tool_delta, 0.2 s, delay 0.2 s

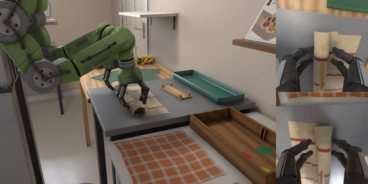R -23 374 867, 13 99 5, -92 14 -36, 53, tips 18 -34 147, 18 35 147, -18 34 146, -18 -35 147. L -107 374 1085, 13 99 5, 92 -14 36, 52, tips 18 34 147, 18 -34 147, -18 -34 146, -18 34 146. Base. Camera 414, -1 36 93, 100 2 0

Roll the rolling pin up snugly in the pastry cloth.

R500493473519500500499t500499500i500500500m500501500r500500500 L500507472481500500501t500500500m500499500r500500500 B500500500
